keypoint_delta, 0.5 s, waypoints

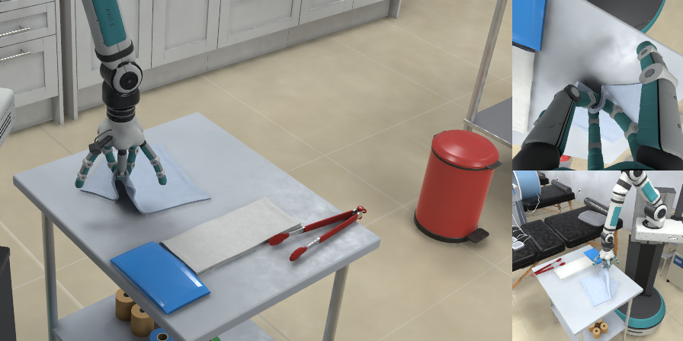R -200 1079 1563, 0 100 0, -19 0 98, 5, tips 0 -7 141, 89 -29 145, 6 10 143, -12 4 143, -89 -29 145. Camera 1179, 5 55 83, 100 -9 0

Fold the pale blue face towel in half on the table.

R560503534496501505506501496t500514490i501500499m492486489r515491489l499500500
